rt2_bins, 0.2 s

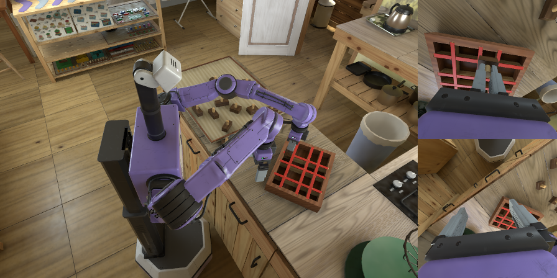R 392 -163 336, 0 0 -100, 0 100 0, 94. L 629 54 150, 0 0 -100, 57 82 0, 14. Base. Camera 182 -663 1067, 6 66 -75, 100 -10 0

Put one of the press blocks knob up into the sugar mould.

0 128 129 128 128 128 128 0 128 129 128 128 128 128 231 128 128 128
